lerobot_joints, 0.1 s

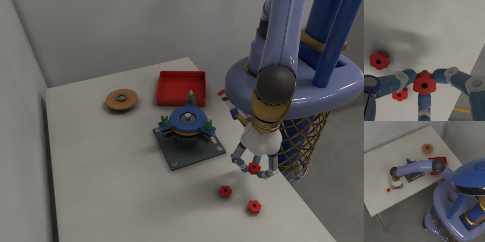R joints -53 33 0 92 0 55 -111, 356 403 66, 0 0 -100, -96 27 0, 26, tips 0 -21 145, 18 10 145, -19 11 145. Torso joints 498. Camera 673 758 647, -25 -68 -69, -94 35 -1
{"j1.pos": -53.5, "j2.pos": 32.7, "j3.pos": 0.2, "j4.pos": 91.9, "j5.pos": 0.0, "j6.pos": 55.3, "j7.pos": -110.9, "grip.pos": 18, "thumb_x.pos": 0.0, "thumb_y.pos": -20.8, "thumb_z.pos": 145.4, "index_x.pos": 18.1, "index_y.pos": 10.4, "index_z.pos": 145.4, "middle_x.pos": -18.7, "middle_y.pos": 10.8, "middle_z.pos": 145.2, "t1.pos": 498.0}

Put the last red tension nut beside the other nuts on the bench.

{"j1.pos": -53.5, "j2.pos": 32.8, "j3.pos": 0.2, "j4.pos": 91.7, "j5.pos": 0.0, "j6.pos": 55.5, "j7.pos": -110.9, "grip.pos": 8, "thumb_x.pos": 0.0, "thumb_y.pos": -12.8, "thumb_z.pos": 142.4, "index_x.pos": 12.0, "index_y.pos": 7.4, "index_z.pos": 143.4, "middle_x.pos": -9.7, "middle_y.pos": 3.7, "middle_z.pos": 141.2, "t1.pos": 498.0}
